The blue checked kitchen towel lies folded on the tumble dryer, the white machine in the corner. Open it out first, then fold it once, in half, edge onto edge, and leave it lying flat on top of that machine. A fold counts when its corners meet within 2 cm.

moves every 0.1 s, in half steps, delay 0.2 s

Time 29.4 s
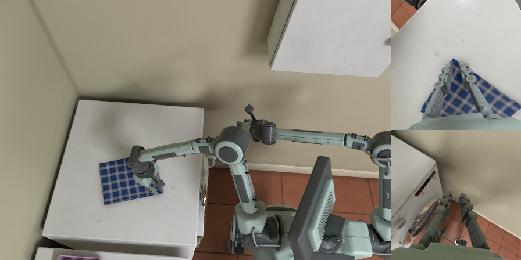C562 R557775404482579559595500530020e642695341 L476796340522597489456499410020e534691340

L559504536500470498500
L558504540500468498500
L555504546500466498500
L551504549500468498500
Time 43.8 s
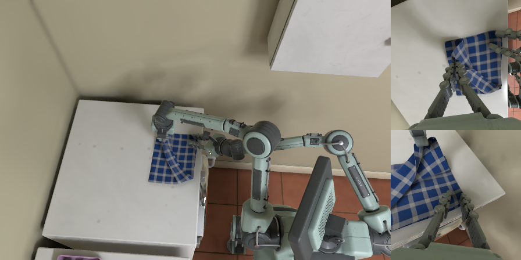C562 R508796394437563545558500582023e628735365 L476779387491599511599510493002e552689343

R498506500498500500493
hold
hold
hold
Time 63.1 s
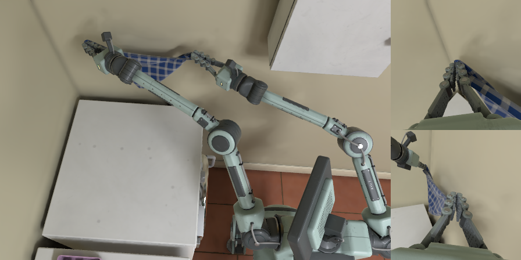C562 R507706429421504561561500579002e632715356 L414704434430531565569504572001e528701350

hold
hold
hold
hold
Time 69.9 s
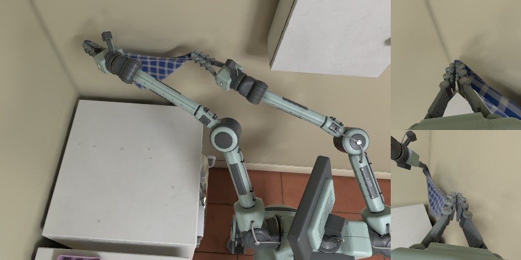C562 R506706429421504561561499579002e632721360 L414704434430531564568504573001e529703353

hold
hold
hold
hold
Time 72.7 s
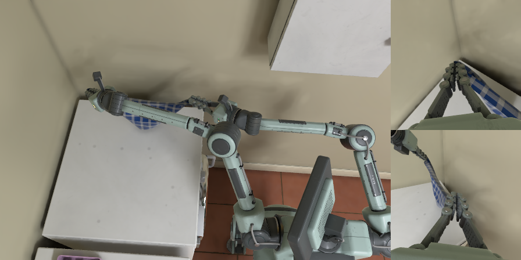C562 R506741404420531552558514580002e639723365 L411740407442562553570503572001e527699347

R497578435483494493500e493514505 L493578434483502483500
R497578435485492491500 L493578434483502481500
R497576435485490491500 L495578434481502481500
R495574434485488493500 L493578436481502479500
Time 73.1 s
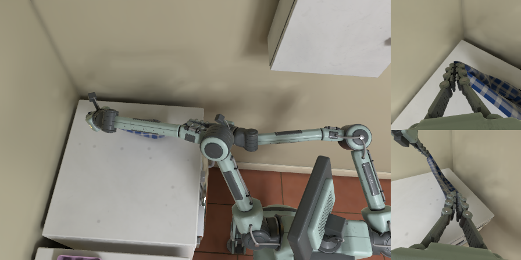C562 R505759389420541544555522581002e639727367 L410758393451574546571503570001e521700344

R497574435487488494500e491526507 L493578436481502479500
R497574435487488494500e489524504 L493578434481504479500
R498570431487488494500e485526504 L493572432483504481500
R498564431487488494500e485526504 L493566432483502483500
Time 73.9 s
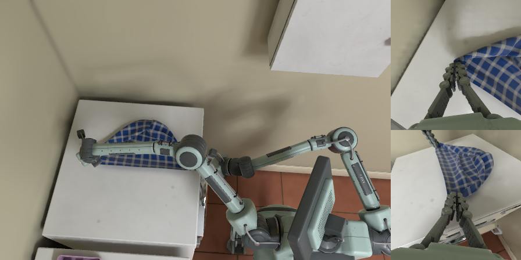C562 R504790358419556520543533584002e633740369 L407791363478595524574500567001e502714341

R500512478496496499500 L499512480494500497500
L499504494
R502500500
hold
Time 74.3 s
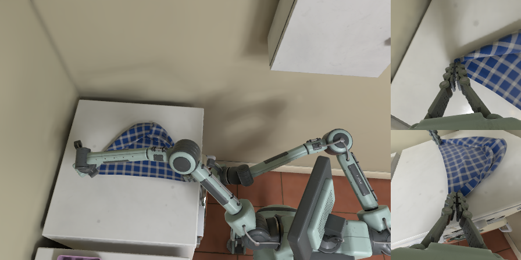C562 R503794351419557515541535585002e631742369 L406795356483597519574500567001e499715340

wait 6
R500500500
hold
hold
hold
L502502500500498500526
hold
hold
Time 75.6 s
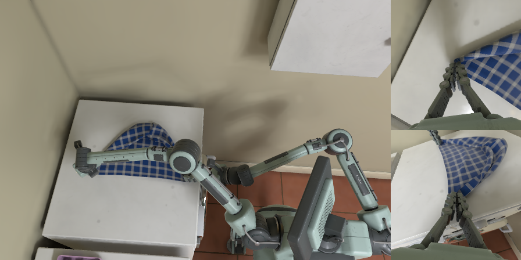C562 R503794351419557515540535585002e632742369 L406795356483597519574500567001e499715340

hold
hold
hold
hold
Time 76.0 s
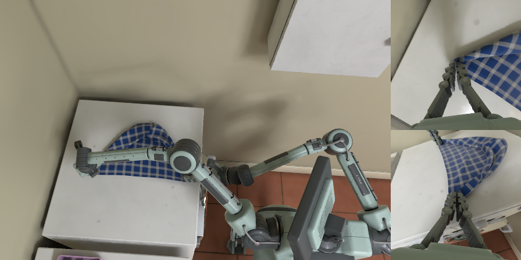C562 R503794351419557515540535585002e632742369 L406796356482597519573500568012e500715340

hold
hold
L495500495
L488500490
L483502483
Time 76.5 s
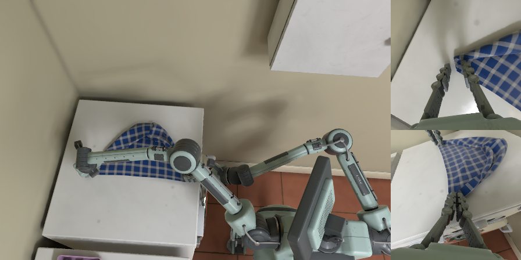C562 R503794351419557515540535585002e632742369 L406796356482597519573500568028e500715340

L479502480
L477500480
L477498478
L483484483
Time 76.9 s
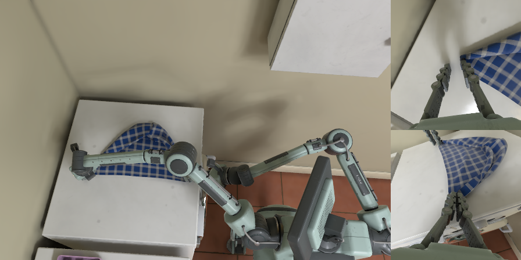C562 R503794351419557515540535585002e632742369 L402796352483597519573500568028e495718337

L489466490500502500508
L505452507498510500500
L518448523496520499500
L527450533496530497500
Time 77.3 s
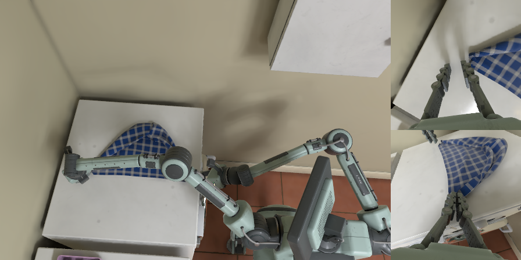C562 R503794351419557515540535585002e632742369 L399792349483597519574500567028e494718335

L532458536496534497500
L534472536496536499500e514480500
L536486537496536499500
L537494533496536497500
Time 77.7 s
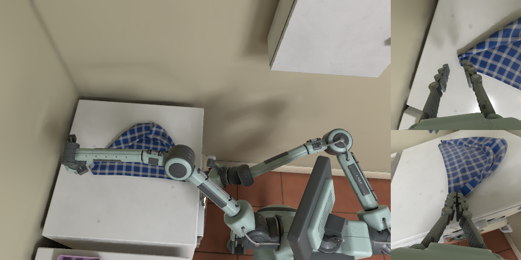C562 R503794351419557515540535585002e632742369 L405781356488597519588501548036e497714335

L535496532496536499500
L535494534498536500500
L535494534498536500500
L535496532496536499500
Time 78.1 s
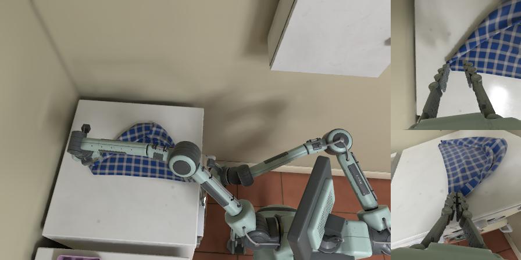C562 R503794351419557515540535585002e632742369 L412780363494598519597501526036e500712337

L535496532496536499500
L535494532498536500500
L535494532498536498500
L535494532496534499500
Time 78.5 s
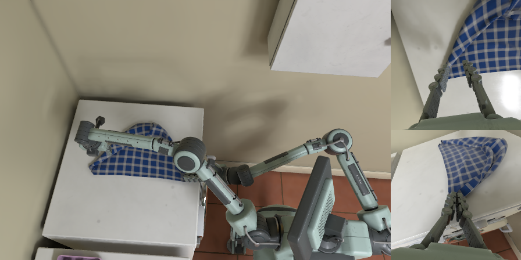C562 R503794351419557515540535585002e632742369 L421778371499598517600502494036e504710340

L535494534496536499500e511494506
L537494533498536500500
L535496532498536500500
L536504537498536500500
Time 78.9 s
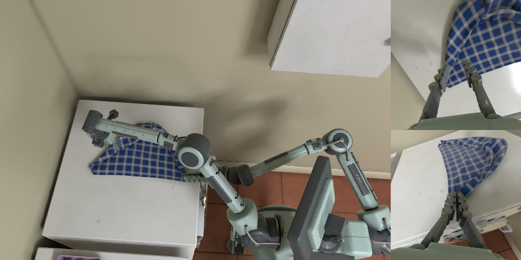C562 R503794351419557515540535585002e632742369 L429777378504599514594501467036e507708342

L537510543498536500500
L542514542500534498500
L542514542500534498500
L536514539500532500500
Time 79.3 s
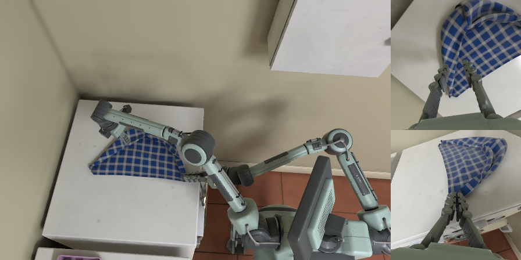C562 R503794351419557515540535585002e632742369 L437778387507599511582500443036e511709346

L531512534500526500500
L526510527502522500500
L519508519502516500500
L510504512500510498500
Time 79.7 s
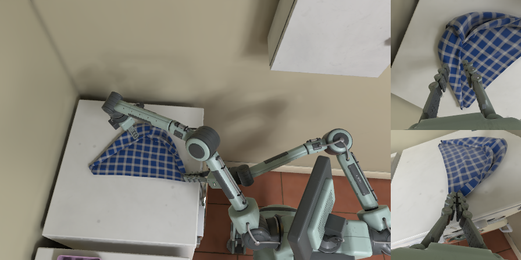C562 R503794351419557515540535585002e632742369 L444781394510599509569500427036e513710349

hold
L500500500500500500500
hold
hold
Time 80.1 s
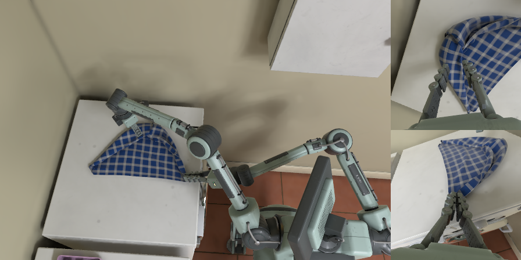C562 R503794351419557515540535585002e632742369 L447782397511599509562500422036e514710350

hold
L504502503500510502530e497498495
L507504505499522504500
L511506510499530504500
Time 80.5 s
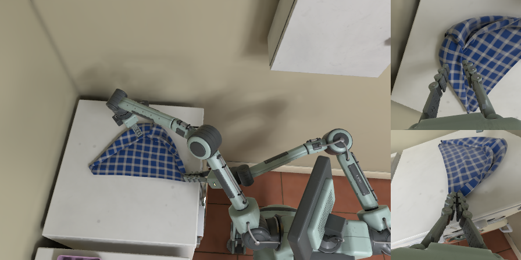C562 R503794351419557515540535585002e632742369 L447782397511599508562500421036e514710349

L512506512497534504500
L512506510497536506500
L512506510497534506500
L512514510499530504500
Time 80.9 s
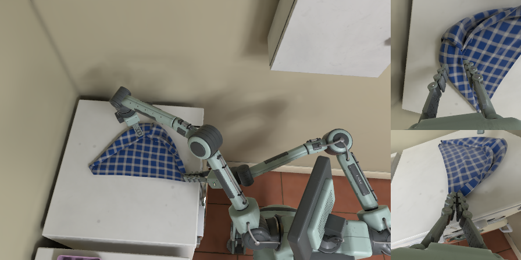C562 R503794351419557515540535585002e632742369 L449783399509599505542500409049e515710351

L511526508500524502500
L509536506500514502500e513510520
L507536505e512514522
L504524503
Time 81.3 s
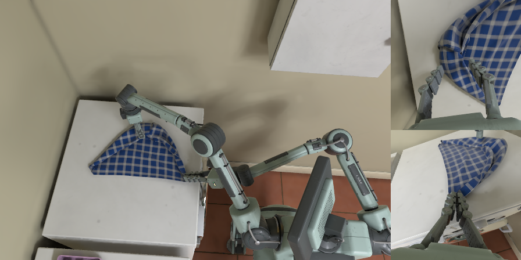C562 R503794351419557515540535585002e632742369 L452788401507600502522500402066e517711354

L500508500500500500500
hold
hold
L500500500500500500460
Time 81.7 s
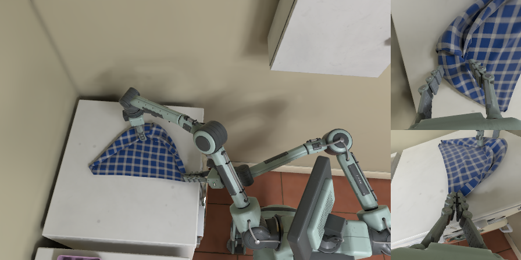C562 R503794351419557515540535585002e632742369 L453792402506600502521500402066e518712355

L500500500500500500460
L500500500500500500460
hold
L500500500500500500460
L500500500500500500460
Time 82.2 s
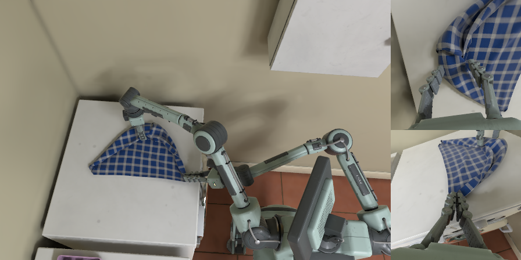C562 R503794351419557515540535585002e632742369 L453792402507600502520500402054e518712355

L500500500500500500490
L500500500500500500490
L500500500500500500493
L500500500500500500493
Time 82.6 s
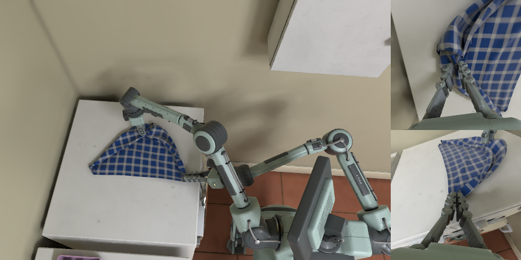C562 R503794351419557515540535585002e632742369 L453792402507600502520500402014e518712355

L500500500500500500492
hold
L500500500500500500495
hold
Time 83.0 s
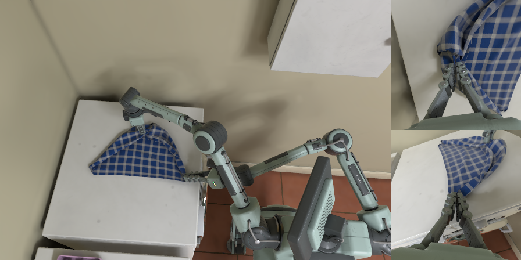C562 R503794351419557515540535585002e632742369 L453792402506600502520500402004e518712355

hold
hold
hold
hold
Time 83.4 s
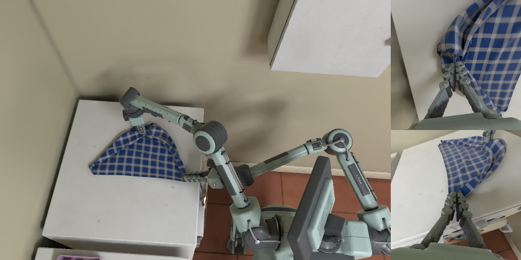C562 R503794351419557515540535585002e632742369 L453792402506600502520500402002e518712355

hold
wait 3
L495476503
L488454508
L482446511505496505500
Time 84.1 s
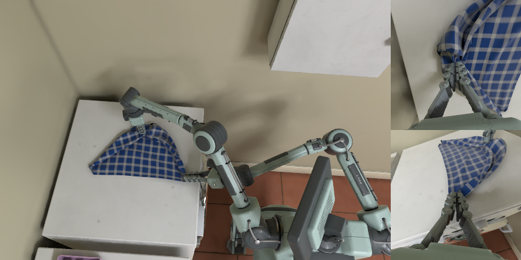C562 R503794351419557515540535585002e632742369 L453791402507600502520500402002e518712355

L477452514509490510500
L479460515510488512500
L482474513510490512500
L484484510509492510500
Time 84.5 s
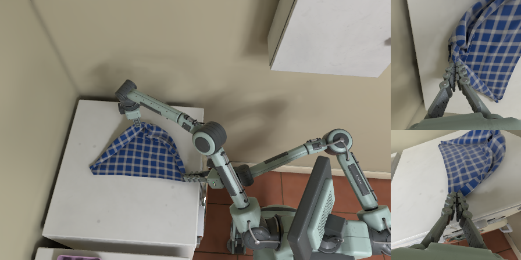C562 R503794351419557515540535585002e632742369 L448779405501600507526507404002e518711354

L487486506507494509500
L493492503505496505500
hold
hold
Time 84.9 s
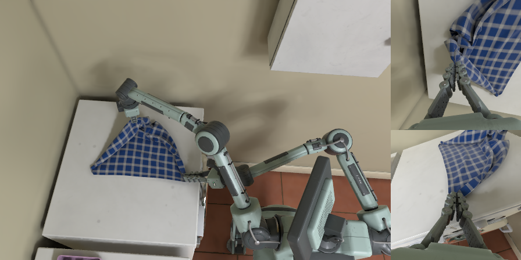C562 R503794351419557515540535585002e632742369 L445777406494599512530513405002e520709353

hold
L500498500
hold
hold
hold
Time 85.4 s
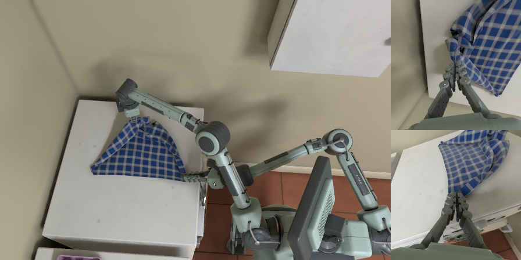C562 R503794351419557515540535585002e632742369 L445776406494599512530514406002e520708353

hold
R502490500507500507500 L495500507502492502500
R504480499513500516500 L491500515506486503500
R506472499518500523500 L489500518507482505500
R506468499522502526500e518542515 L485502520509478506500e499502504
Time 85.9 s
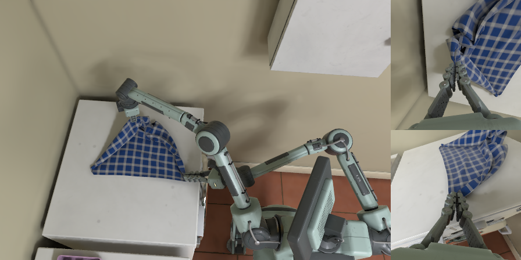C562 R504793351417553517539533586002e632743370 L444776407493599513534515407002e520709353

R505470497520502526500e514542513 L487502518508478503500
R503474494516500523500e509556510 L487500516508482503500
R500478490513498518500e509614510 L492498513506488503500e504502503
R501482494510498514500e507676495 L494498509504490503500
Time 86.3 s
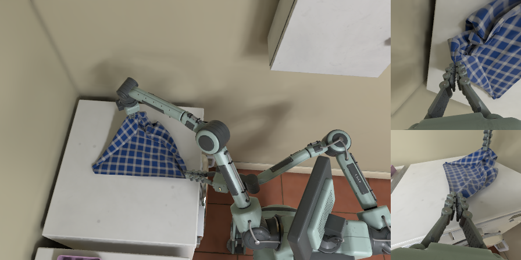C562 R505786351409534525534527590002e636752373 L442777411488598517547521414002e520710354

R505490505507502507500e504680476 L495500507504492503500
R505498509e502606478
R501502504
hold
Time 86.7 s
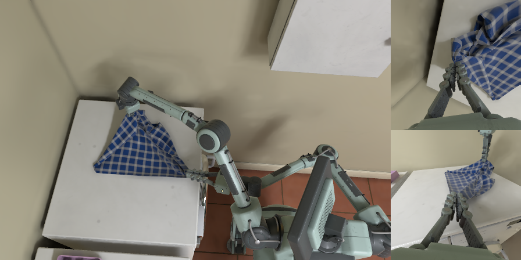C562 R505783351407525527533524592002e637786371 L440777413485597519552524418002e521710355

hold
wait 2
R500500498
Re497512495
hold
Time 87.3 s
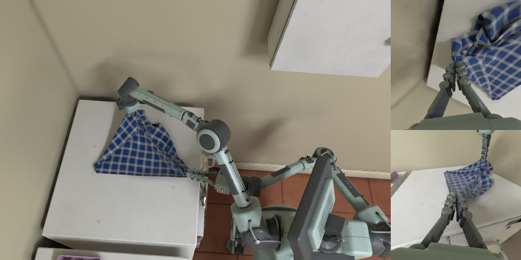C562 R505784351407525527533523592002e637786371 L440777413485597519552524418002e521710355

hold
R500498498
hold
L489504504504494501500
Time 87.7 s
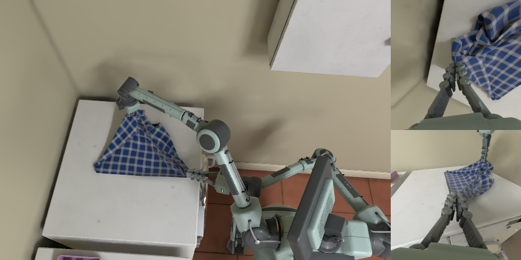C562 R505783351407525527533523592002e637788370 L440777413485597519552524418002e521710355

L472512511508486503500
L456520519513478504500
L449524524517472507500
L452536520517472507500
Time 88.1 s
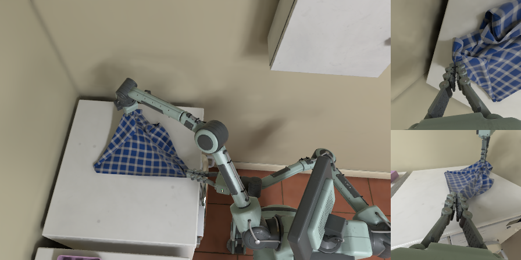C562 R505783351407525527533523592002e637788370 L435779416481596523559530425002e518714356

R500500500 L461552518515474505500
L469558513512480502500
L478554509508484499532
L489534504506490499500
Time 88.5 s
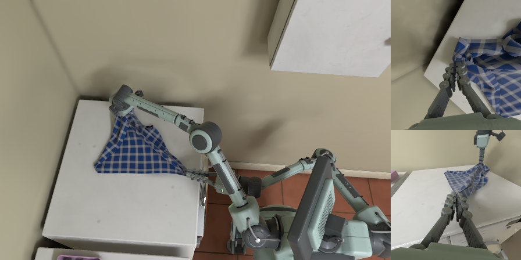C562 R505783351407525527533523592002e637788370 L426788419474592528570538440002e515719358

L495512503
hold
L500500500
hold
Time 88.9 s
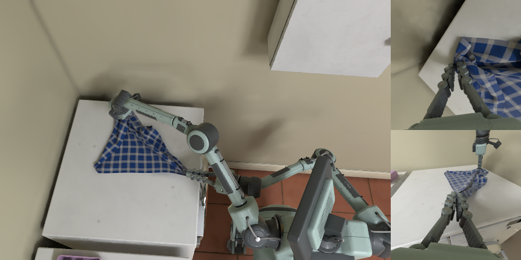C562 R505783351407525527533523592002e637788370 L424794420473592530574539446017e513723360

hold
R500500500
L500500500500500500492
L496480499500496498500
L492452497499490496500
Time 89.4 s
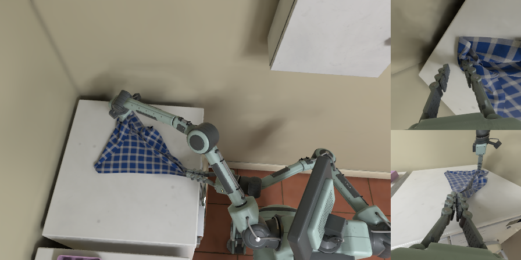C562 R505783351407525527533523592002e637788370 L424794420473592530574539446034e513723360

L486440486499484492500
L480444472502476488500
L476462460504470488500
L476480451504468488500
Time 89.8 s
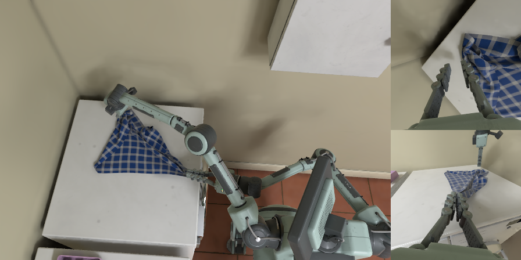C562 R505783351407525527533523592002e637788370 L422784418474593527581536453026e511723358

L476492449504468488500
L476496447504468488500e480490476
L478494448504468488500
L476492447504468488500
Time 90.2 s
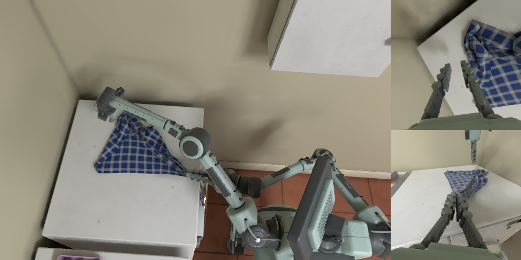C562 R505784351407525527533524592002e637788370 L416780406477594524593528478026e506721353

L476492447502468488500
L476494447502466488500
L480496448504466488500
L483500446506468491500
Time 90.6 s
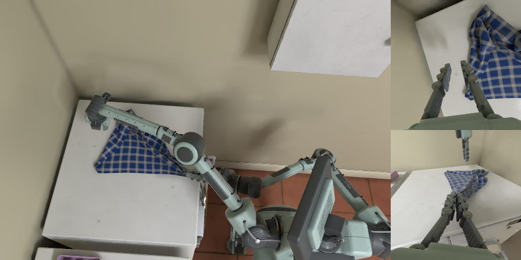C562 R505784351407525527533523592002e637788370 L412778396480596521598521500026e503721349

L487506447505468493500
L491512448505466493500
L493516448505466493500
L493518448505468493500
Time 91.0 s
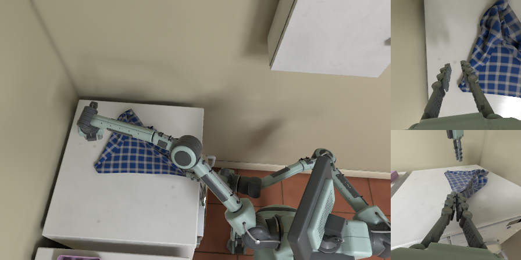C562 R505783351407525527533523592002e637788370 L408779384481596520596513526026e500720346

L493516448505468493500
L493516448505468493500e498488488
L494516452505470495500e498488488
L495514457503472494500
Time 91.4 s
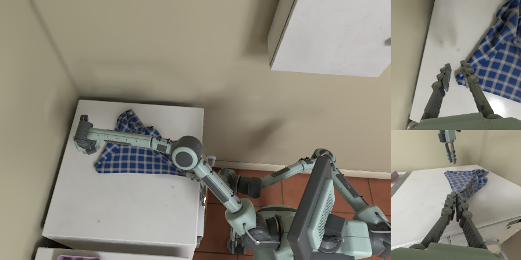C562 R505783351407525527533523592002e637788370 L406783371482596521585505552026e501716343

L496510465503478494500
L497508471503482496500
L497506481502488498500
hold
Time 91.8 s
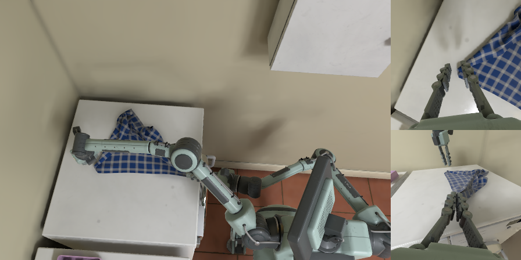C562 R505783351407525527533523592002e637788370 L405786362482596520575500566026e500715341

hold
L511504498500514500497
L519506495502530502500
L525506494506542503500
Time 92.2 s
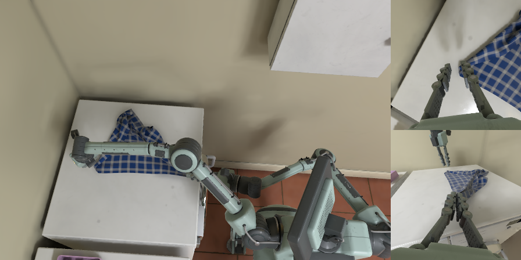C562 R505784351407525527533523592002e637788370 L405786362482596520574500567026e500715341

L529506495506548503500
L532510493506548501500e496474461
L532512493506548501500e493478458
L530516493506544501500
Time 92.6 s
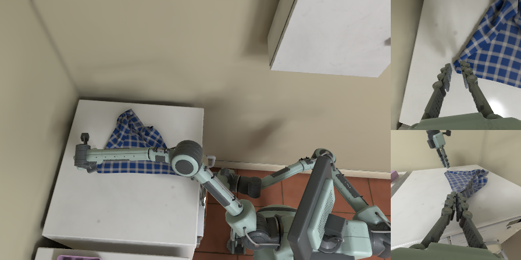C562 R505783351407525527533524592002e637788370 L412788360489595530593500535023e501708334

L525520494506540501500
L523520496504534501500
L519518495504526501500
L511510498502514500500e496504497
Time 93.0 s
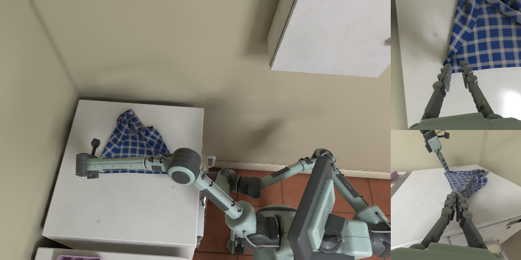C562 R505784351407525527533523592002e637788370 L417791359497593536600500508023e499706328

Le499506506
L500500500
hold
hold
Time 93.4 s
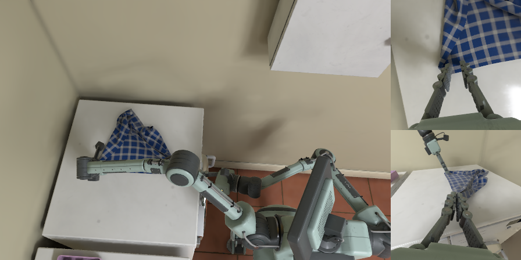C562 R505783351407525527533523592002e637788370 L419793359500593537600500499023e499707327

L500500500
hold
L500510500
L500524500
L500530500
L498526500
hold
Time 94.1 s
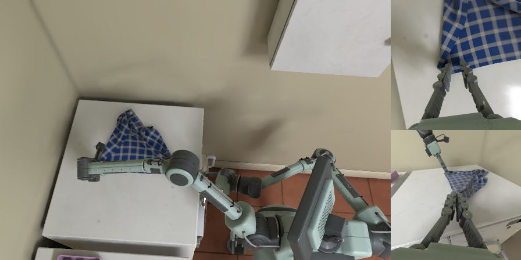C562 R505783351407525527533523592002e637788370 L419796359500593537600500499023e498708327

R498504502500500500500 L498518498
L498514498
L498512500500500500490
L498512500500500500490
